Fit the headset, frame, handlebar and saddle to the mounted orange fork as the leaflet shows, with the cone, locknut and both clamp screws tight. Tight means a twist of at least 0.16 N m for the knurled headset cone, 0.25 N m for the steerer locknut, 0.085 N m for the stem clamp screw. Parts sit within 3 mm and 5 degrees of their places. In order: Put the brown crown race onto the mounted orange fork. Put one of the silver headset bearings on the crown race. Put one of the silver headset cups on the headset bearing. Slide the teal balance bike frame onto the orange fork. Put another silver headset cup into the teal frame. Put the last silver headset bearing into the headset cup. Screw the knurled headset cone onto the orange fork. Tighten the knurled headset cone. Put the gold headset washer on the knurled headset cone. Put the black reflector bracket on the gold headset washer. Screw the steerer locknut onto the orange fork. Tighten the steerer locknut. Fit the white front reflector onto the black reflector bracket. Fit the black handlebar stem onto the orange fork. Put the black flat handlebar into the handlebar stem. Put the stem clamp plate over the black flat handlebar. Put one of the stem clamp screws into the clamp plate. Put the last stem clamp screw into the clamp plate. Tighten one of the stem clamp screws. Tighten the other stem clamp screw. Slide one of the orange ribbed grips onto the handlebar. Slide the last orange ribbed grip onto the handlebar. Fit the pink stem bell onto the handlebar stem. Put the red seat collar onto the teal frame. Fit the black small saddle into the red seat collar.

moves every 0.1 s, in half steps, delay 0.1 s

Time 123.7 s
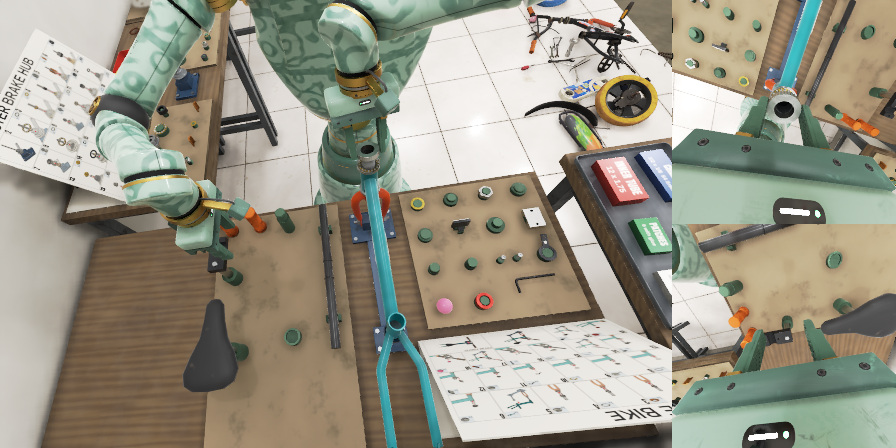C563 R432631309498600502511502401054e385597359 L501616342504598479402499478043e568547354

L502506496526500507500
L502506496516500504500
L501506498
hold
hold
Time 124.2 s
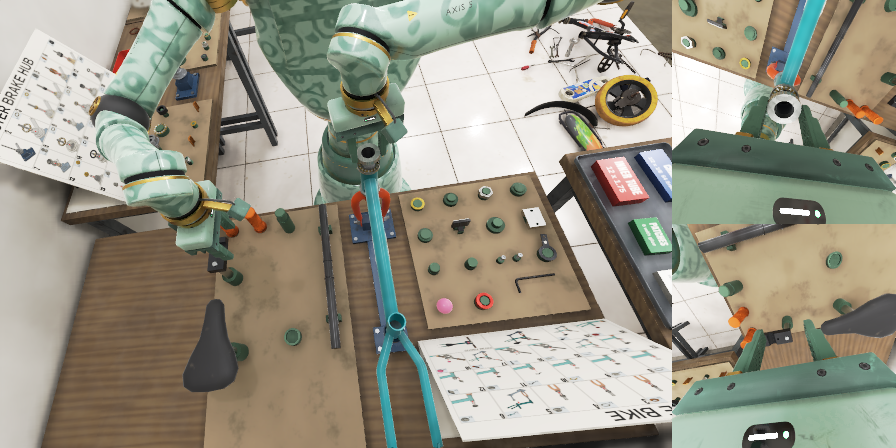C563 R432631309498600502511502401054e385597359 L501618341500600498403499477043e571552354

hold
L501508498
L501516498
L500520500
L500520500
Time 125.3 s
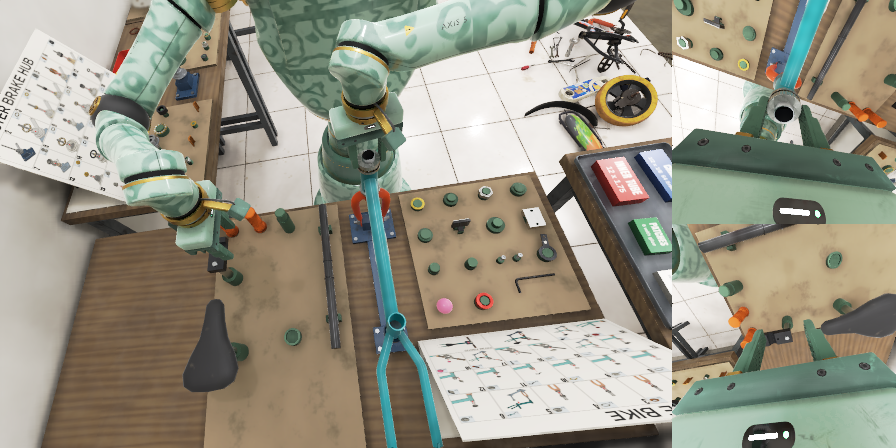C563 R432631309498600502511502401054e385597359 L501623341500600497402499480043e571555353

L500502500500608500500
L500502500500610500500
L500502500500612500500e505546498
L500502500500610500500
L500502500500610500500
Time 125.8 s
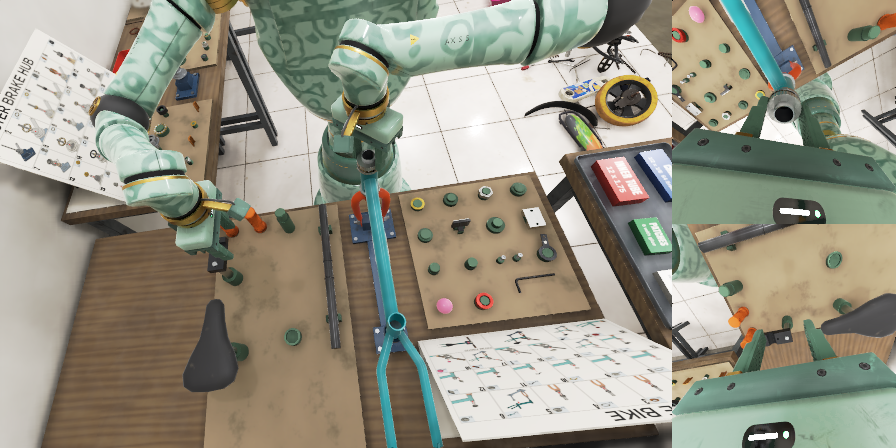C563 R432631309498600502511502401054e384597359 L499623342498600499428499569043e572565352

L498502499500610500500e496546500
L498500499500612500500
L497500501500612500500e493548501
L497500501500612500500
L497500501500612500500
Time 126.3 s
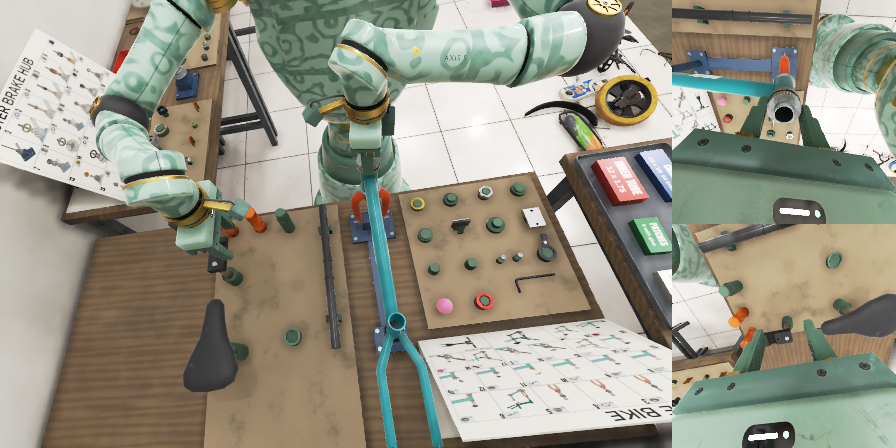C563 R432631309498600502511502401054e385597359 L498623343498600501519499598043e572576352

L499500502500610500500e490544506
L499500502500610500500
L499500502500612500500
L499500502500612500500
L499500502500612500500e494524503
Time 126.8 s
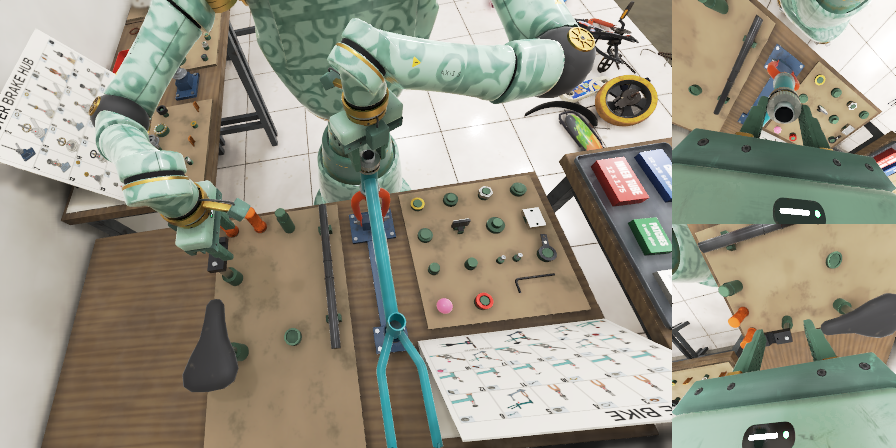C563 R432631309498600502511502401054e385597359 L499623345500600502593499537043e570586354

L501500503500610500500e496512503
L501500503501610498500e497504501
L501500503501608498500e500498500
L502500501501608498500e501498498
L502500501501608498500e500502500
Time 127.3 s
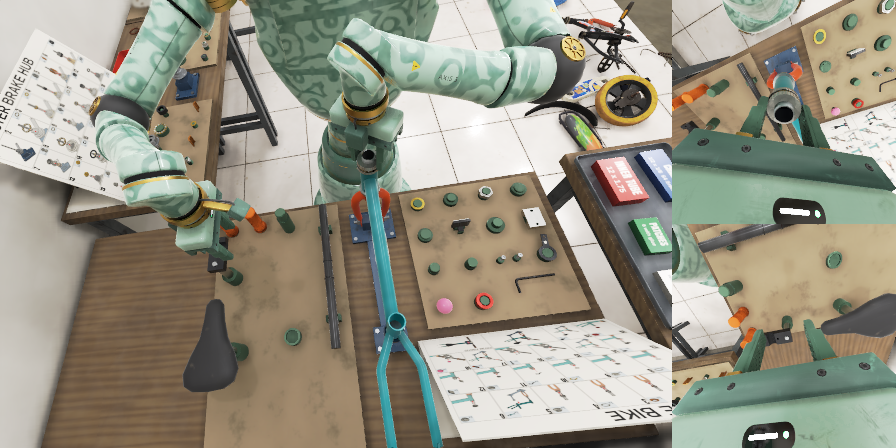C563 R432631309498600502511502401054e385597359 L501623345502600501582499443043e569589354

L502500501501610498500e500500500
L502500501500610500500e500500500
L502500501500610500500e500500500
L502500501500602500514
L502500501498564499511
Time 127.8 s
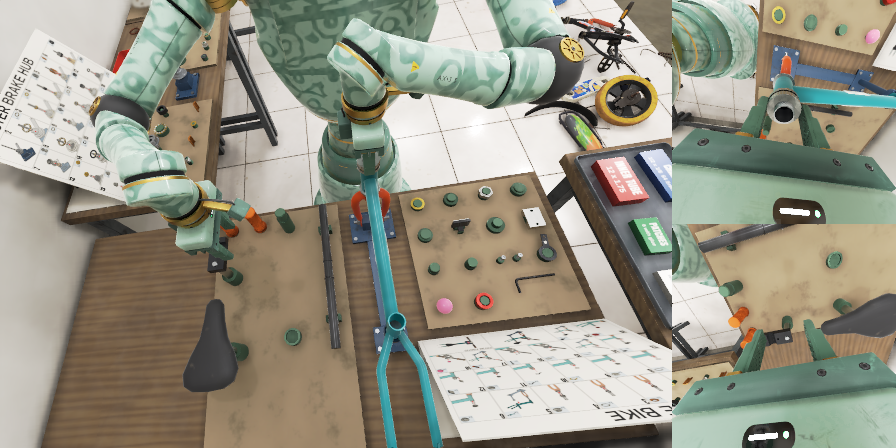C563 R432631309498600502511502401054e385597359 L503623344502600499497499400049e568590354

L501500503500518500500
L500498500500458500500
L500500500500412500500
L500500500500388500500
L499498502500384500500
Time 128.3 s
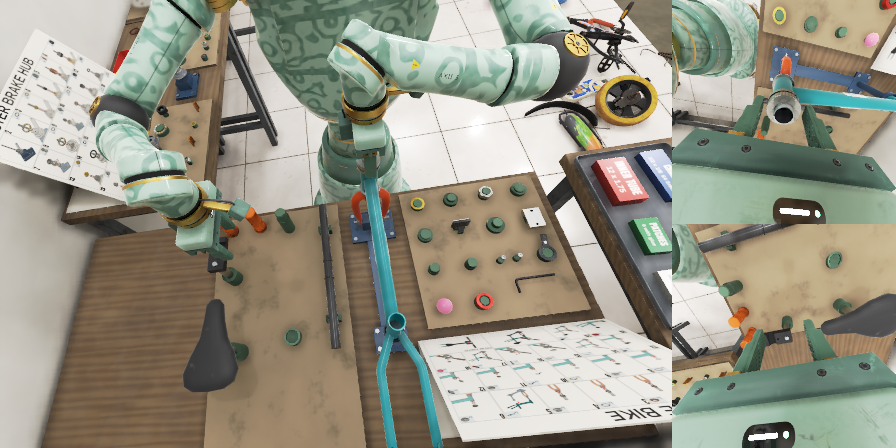C563 R432631309498600502511502401054e385597359 L503623344503600499518499402054e569588354

L499498502500386500500e510460494
L500498500500386500500
L502498501499386502500
L502498501499386502500
L501500503500388500500e503462499
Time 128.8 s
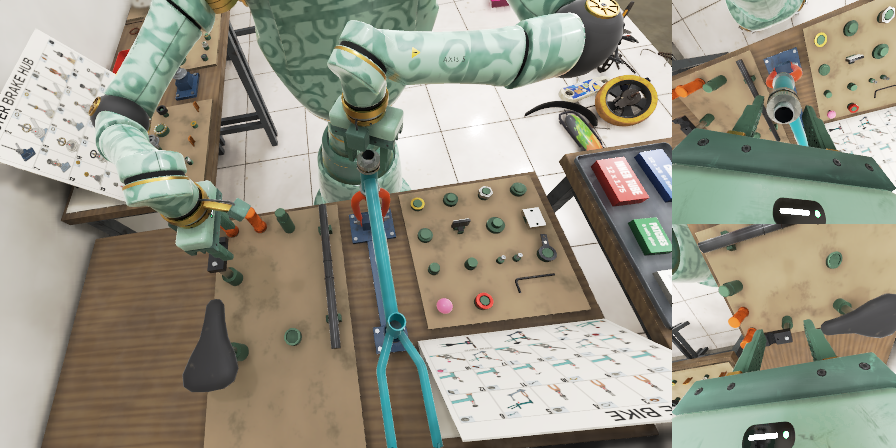C563 R432631309498600502511502401054e385597359 L501623346502600501594499466054e572576352

L499498502500386500500
L499498502500386500500
L500498500500386500500
L500498500500386500500
L499498502500388500500
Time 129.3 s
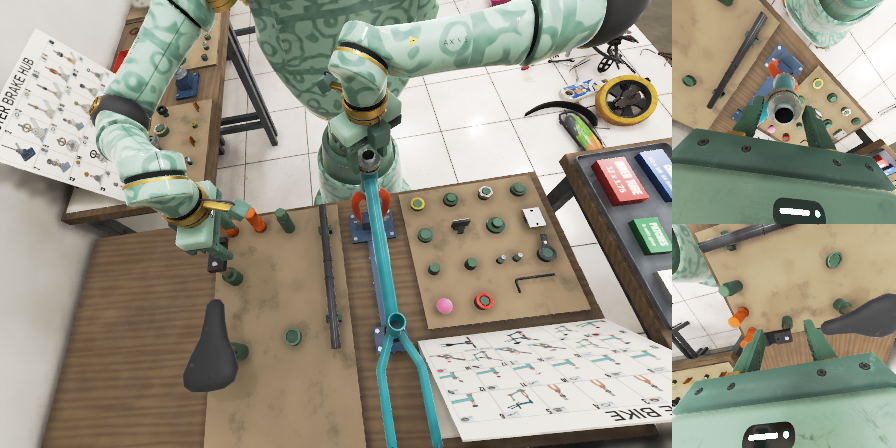C563 R432631309498600502511502401054e385597359 L498623345500600502577499564054e572565352

L499498502500388500500
L502498501499388502500e495464504
L502498501499386502500
L501500503500388500500
L499498502500388500500
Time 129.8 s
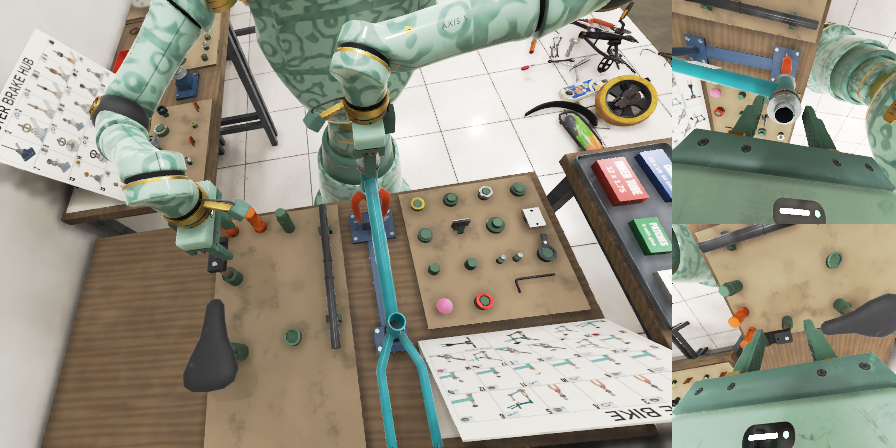C563 R432631309498600502511502401054e385597359 L498623342498600500484500599054e571554353

L497498501500388500500
L500498500499386502500
L502498501499384502500
L501498503500386500500
L499498502502388501500
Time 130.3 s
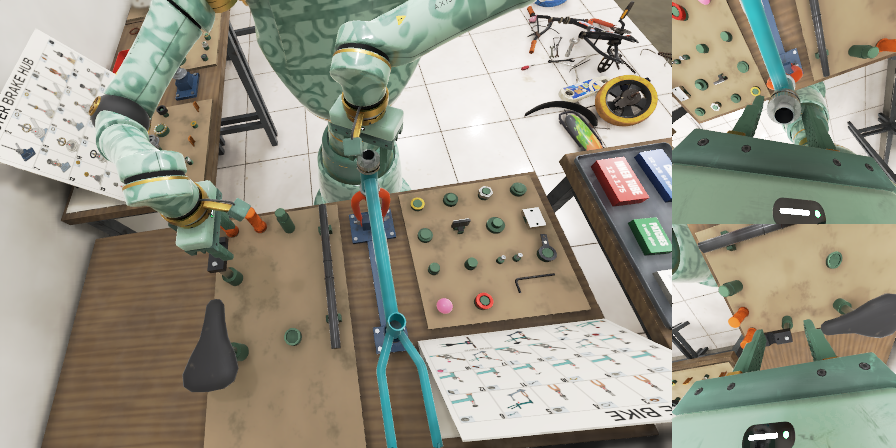C563 R432631309498600502511502401054e385597359 L500623341499600497407500537054e566541356

L500500500499386502500
L502500501499394502500
L502498501500432500500
L499498502500474500500
hold
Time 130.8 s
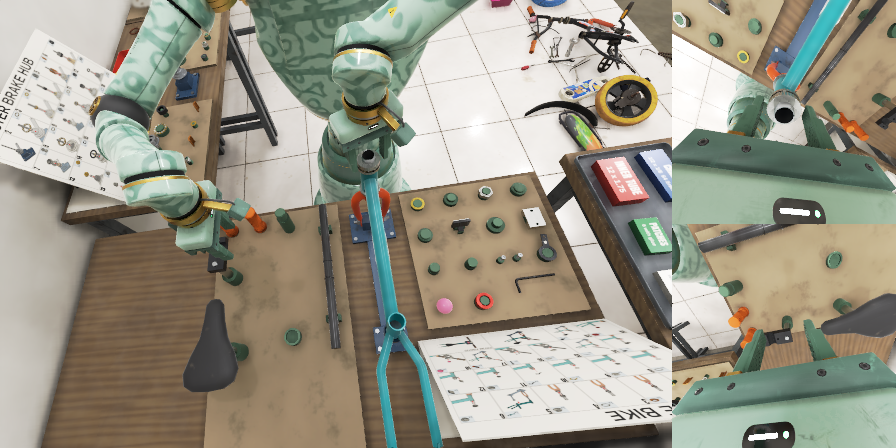C563 R432631309498600502511502401054e385597359 L502623341501600497409499458054e561531359

hold
L500498500500502500482
hold
hold
hold
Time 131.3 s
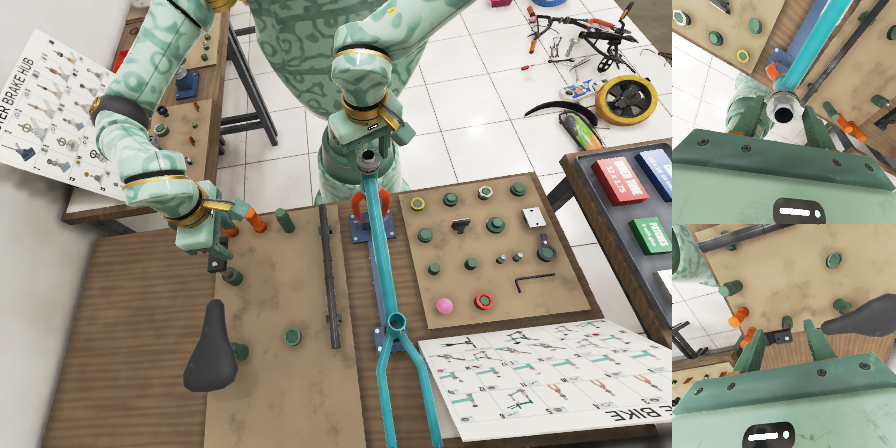C563 R432631309498600502511502401054e385597359 L502623341500600497409499458054e560531359

hold
hold
L499500502500506500500
L499500502500542500500
L499498502500584500490
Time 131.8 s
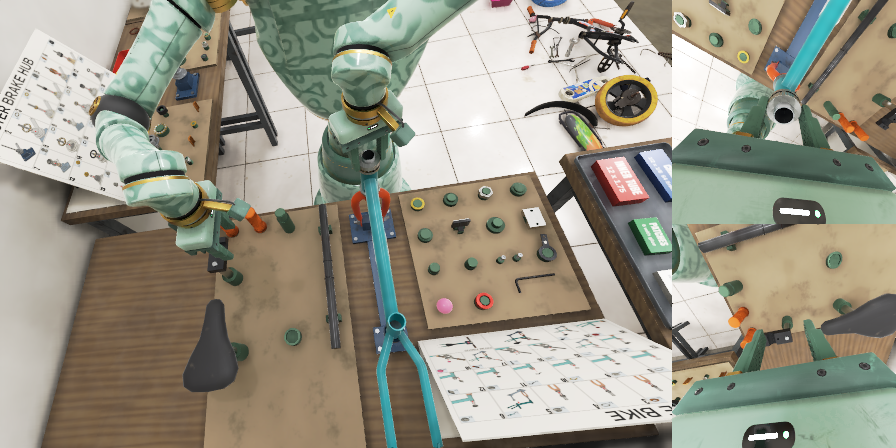C563 R432631309498600502511502401054e385597359 L502623341501600497407499462043e560531359

L499498502500604500500
L499498502500608500500
L499500502500608500500
L499500502500608500500
L501500503501608498500
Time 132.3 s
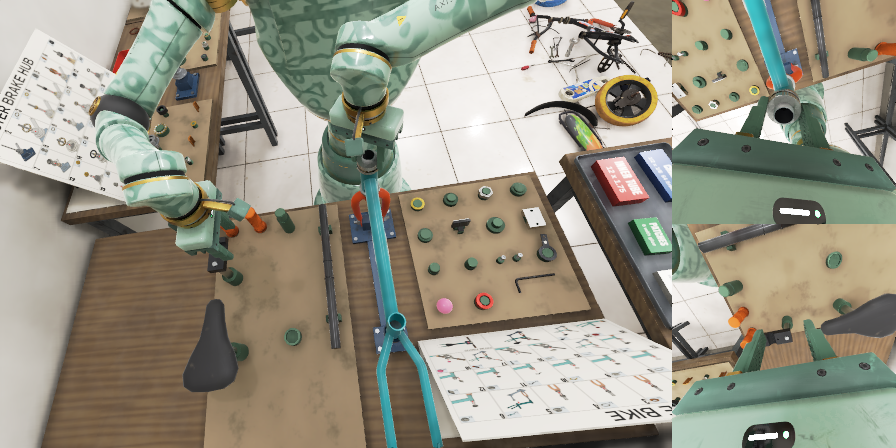C563 R432631309498600502511502401054e385597359 L499623341498600498415499553043e567542356

L501500503501606498500
L502500501501606498500
L502500501500608500500
L502500501500606500500
L500500500500608500500
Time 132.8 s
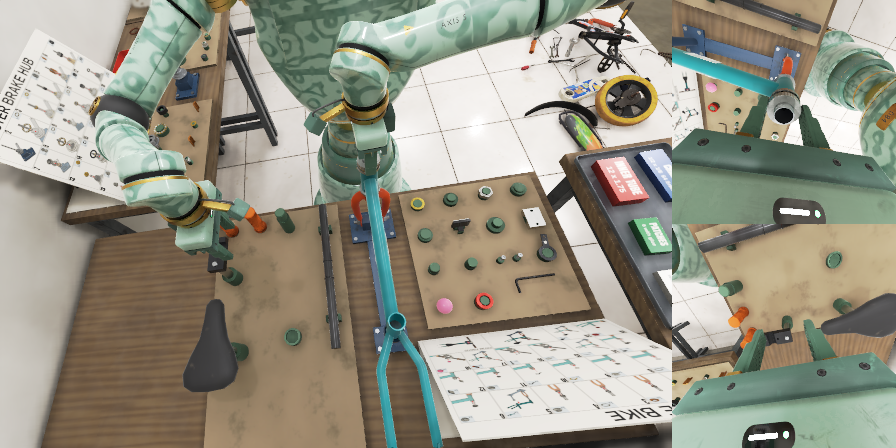C563 R431631309498600502511502401054e385597359 L498623343498600500496499600043e570553353

L502500501500608500500
L502500501500606500500
L502500501501608498500e502544496
L502500501500608500500
L500500500500606500500
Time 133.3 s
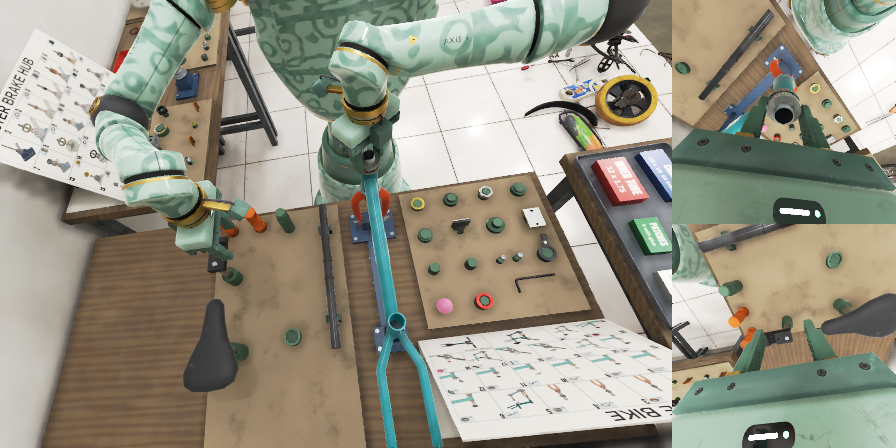C563 R432631309498600502511502401054e385597359 L498623345499600502581499559043e572564352

L500500500498608499500
L500500500498608499500
L500500500500608500500e497544501
L500500500500608500500
L500500500500610500500
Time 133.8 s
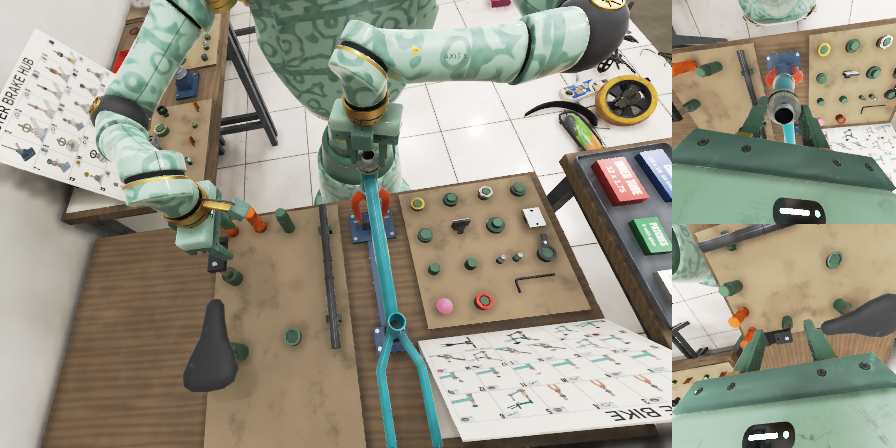C563 R432631309498600502511502401054e385597359 L501623346501600502594499467043e572574352

L500500500498608499500e491542504
L500500500498608499500
L500500500500606500500
L500500500500600500514
L500500500498564499511
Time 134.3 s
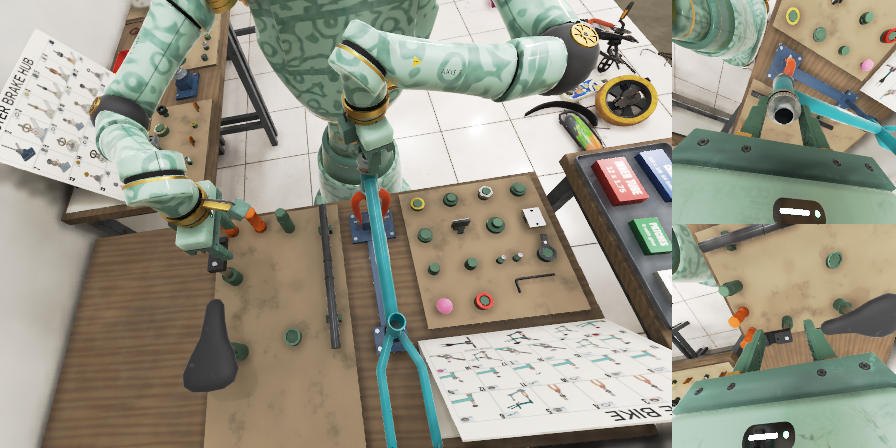C563 R432631309498600502511502401054e385597359 L503623345502600500525499403043e570585353

hold
L499500502500504500500
L499500502500492500500e497504501
L499498502500454500500e501490498
L499498502500412500500
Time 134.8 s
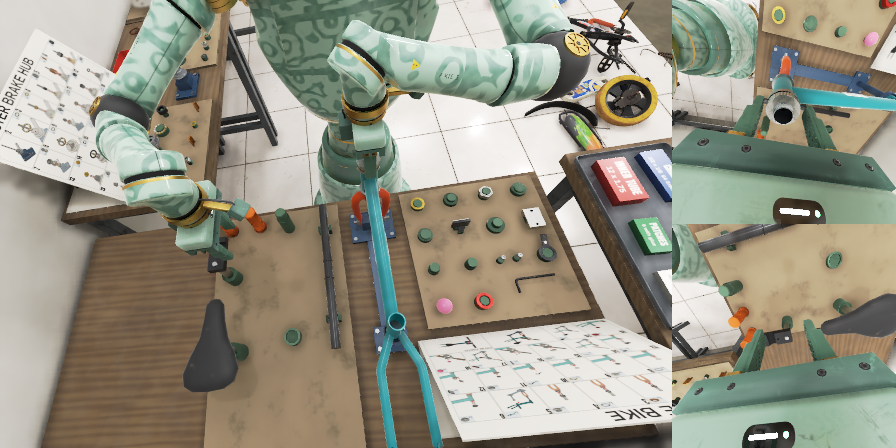C563 R432631309498600502511502401054e385597359 L503623344503600499511498401054e569588354

L501498503500390500500
L502500501500388500500
L500498500499386502500e509462496
L500498500499388502500
L499498502499386502500
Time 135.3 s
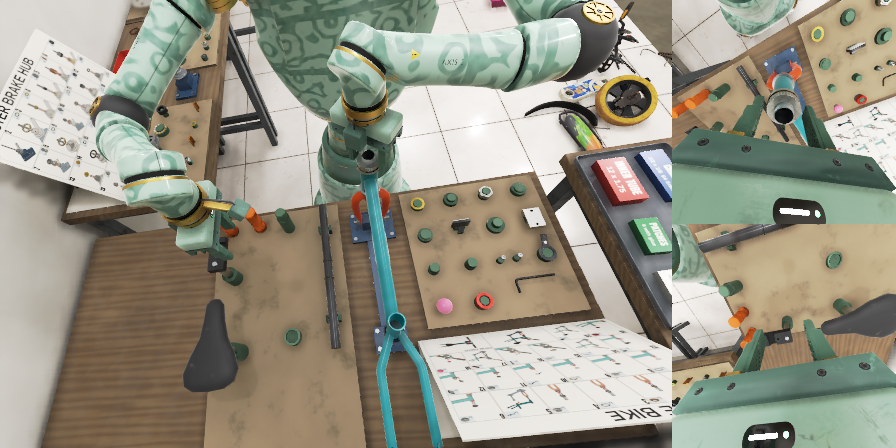C563 R432631309498600502511502401054e385597359 L501623346502600501589499454054e571578352

L501498503500386500500
L501498503500388500500
L500498500500386500500e500462500
L500498500499386502500
L499500502499386502500
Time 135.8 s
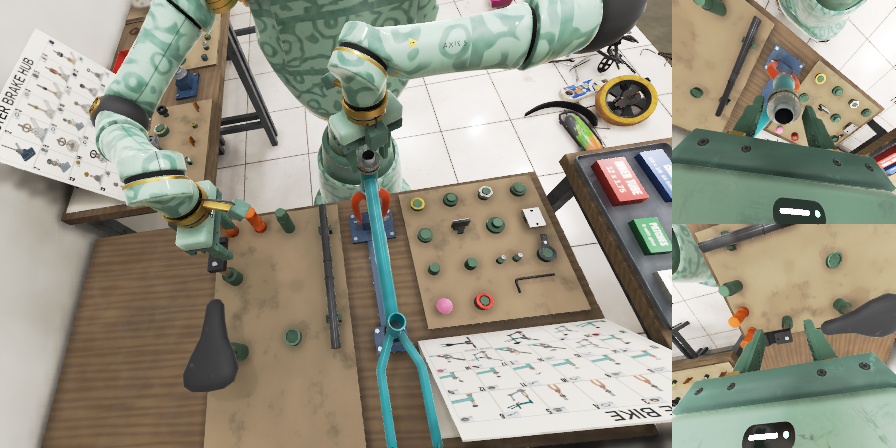C563 R432631309498600502511502401054e385597359 L499623345500600502585499553054e572566352

L499498502500386500500
L499498502502386501500
L500498500500386500500
L502500501500388500500
L502498501499388502500
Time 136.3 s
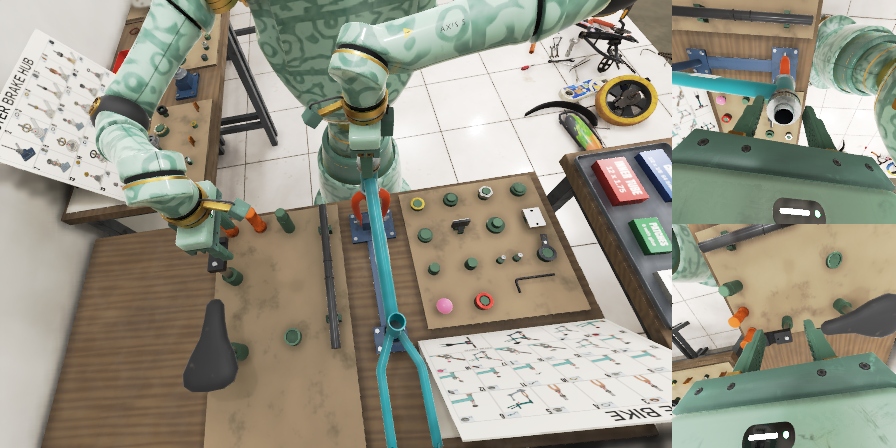C563 R432631309498600502511502401054e385597359 L498623343498600500497500600054e570555353

L499498502499386502500
L499498502500386500500
L500498500502388501500
L500498500499386502500
L502498501499386502500
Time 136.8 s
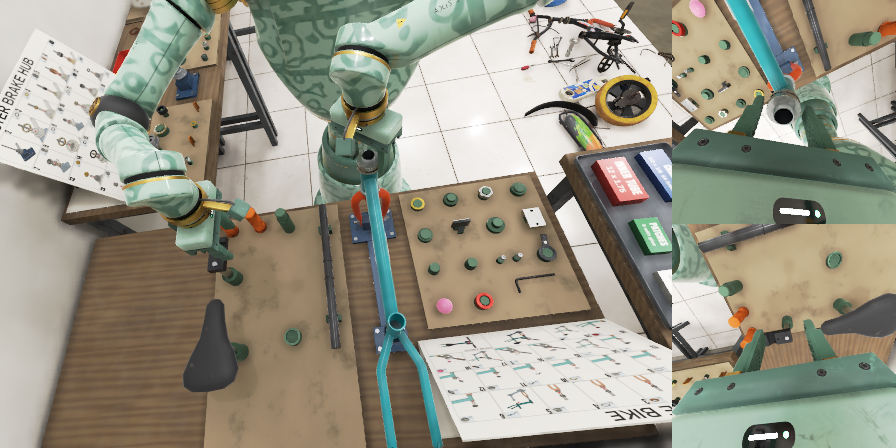C563 R432631309498600502511502401054e385597359 L499623341498600498412499548054e567543355

L501498503500388500500
L499500502500386500500
L500500500500388500500
L500498500499394502500
L500498500499434502500
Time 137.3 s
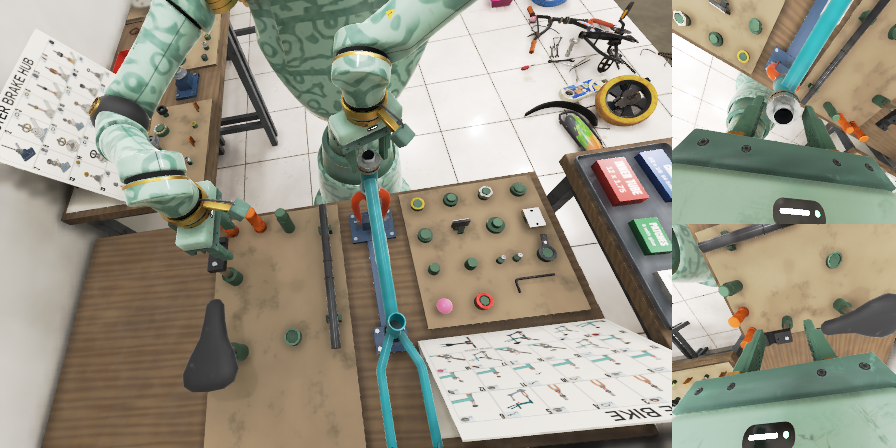C563 R432631309498600502511502401054e385597359 L502623341501600497414499450054e560531360

L501498503500476500500
hold
hold
L500500500500500500482
hold
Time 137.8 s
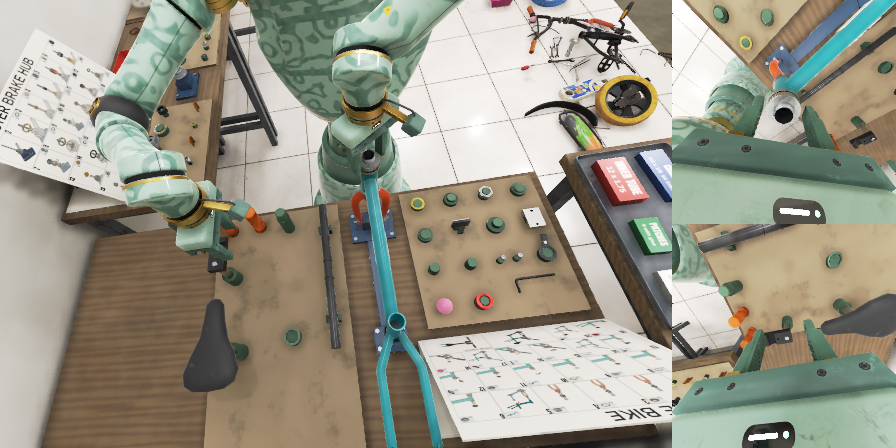C563 R432631309498600502511502401054e385597359 L502623342501600497425499434053e557528361

hold
hold
L500500500500508500500
L500500500500546500490
L500500500500588500500
L500500500500608500500
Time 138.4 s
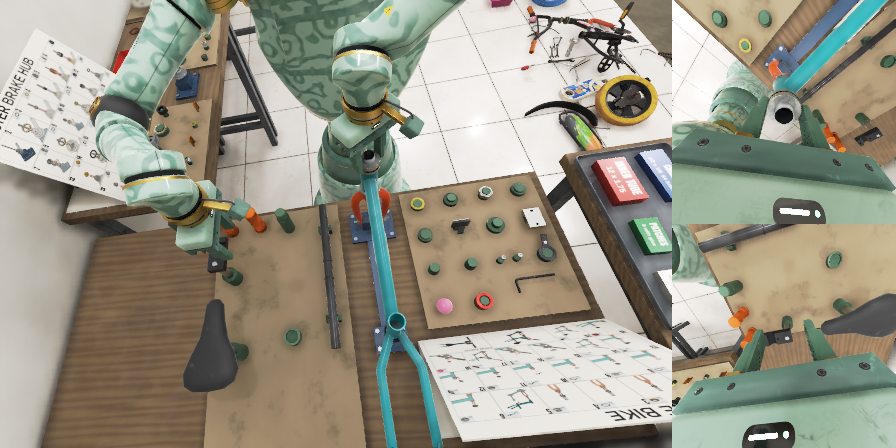C563 R432631309498600502511502401054e385597359 L502623342501600497417499444043e559529360

L500500500500612500500
L500500500500612500500
L500500500501612498500
L500500500501614498500
L500500500501614498500
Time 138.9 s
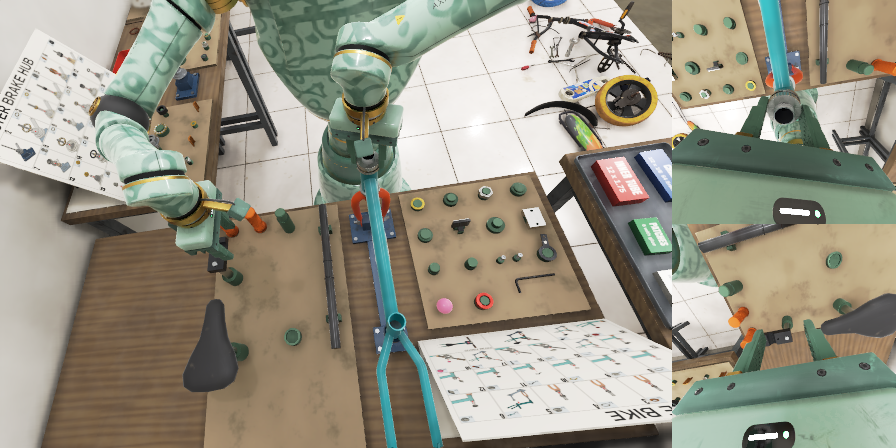C563 R432631309498600502511502401054e384597359 L500623341498600498408499539043e566541356

L500500500500612500500
L500500500500610500500
L500500500500612500500
L500500500500614500500
L500500500500614500500
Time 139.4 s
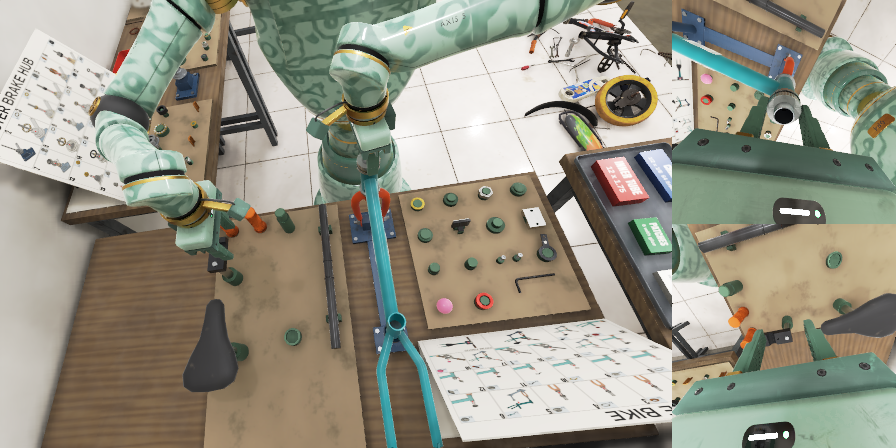C563 R432631309498600502511502401054e384597359 L498623343498600500485499599043e570553353

L500500500500612500500
L500500500500612500500
L500500500501612498500e502548496
L499500502501612498500
L499500502500612500500
